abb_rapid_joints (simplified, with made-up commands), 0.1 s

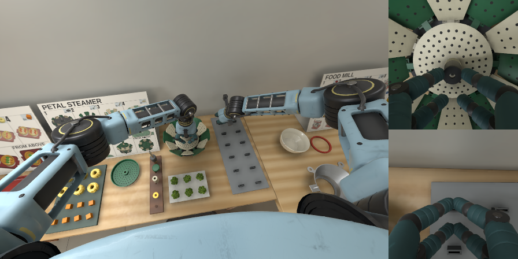R joints 80 39 -120 84 -124 39 -23, 570 -229 67, 42 2 -91, 4 -100 0, 0, tips 18 -5 131, 19 6 132, -19 6 131, -19 -5 131. L joints 66 2 -95 62 -108 75 -34, 473 -30 83, -2 1 -100, -13 -99 0, 18, tips 19 16 131, 19 -18 131, -19 -14 130, -19 13 130. Torso joints 838. Base. Head -9 57. Camera 124 -12 705, 53 -8 -84, -15 -99 0
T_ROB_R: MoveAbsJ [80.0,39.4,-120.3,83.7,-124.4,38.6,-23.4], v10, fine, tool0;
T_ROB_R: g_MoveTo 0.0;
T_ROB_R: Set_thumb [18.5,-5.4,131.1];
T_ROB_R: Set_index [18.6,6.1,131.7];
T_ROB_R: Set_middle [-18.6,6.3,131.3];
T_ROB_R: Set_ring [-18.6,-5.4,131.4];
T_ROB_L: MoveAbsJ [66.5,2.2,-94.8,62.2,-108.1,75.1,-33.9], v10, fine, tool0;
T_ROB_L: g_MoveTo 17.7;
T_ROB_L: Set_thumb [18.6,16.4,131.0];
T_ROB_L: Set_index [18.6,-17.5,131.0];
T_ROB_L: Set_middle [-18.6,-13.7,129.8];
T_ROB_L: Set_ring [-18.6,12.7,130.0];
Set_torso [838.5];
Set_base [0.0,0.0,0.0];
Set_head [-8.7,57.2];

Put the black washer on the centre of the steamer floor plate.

T_ROB_R: Set_thumb [18.5,0.8,128.5];
T_ROB_R: Set_index [18.6,-4.3,126.8];
T_ROB_R: Set_middle [-18.6,-3.2,127.3];
T_ROB_R: Set_ring [-18.6,3.7,127.4];
T_ROB_L: MoveAbsJ [66.2,2.1,-95.0,62.0,-108.3,74.8,-33.9], v20, fine, tool0;
T_ROB_L: g_MoveTo 2.7;
T_ROB_L: Set_thumb [18.7,13.2,130.1];
T_ROB_L: Set_index [18.6,-12.0,129.3];
T_ROB_L: Set_middle [-18.6,-14.2,129.8];
T_ROB_L: Set_ring [-18.6,12.6,130.0];
Set_base [-0.1,0.2,0.0];
Set_head [-8.6,57.2];
